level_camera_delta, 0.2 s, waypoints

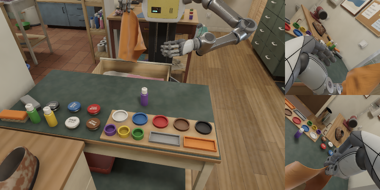R -75 233 954, -18 98 -6, -16 -9 -98, 0, tips 17 42 136, 27 53 135, 6 53 137, -11 52 131. L 118 401 910, -94 12 32, 32 0 95, 53, tips 13 -16 134, 25 -85 135, 6 -86 135, -11 -86 131. Base. Camera 1376, 0 63 78, 100 0 0

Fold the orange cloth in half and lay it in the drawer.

R500500500t502517494i496491497m500494497r500500500 L500500500500500500501t500500500i500500500m500500500r500500500 B500500500
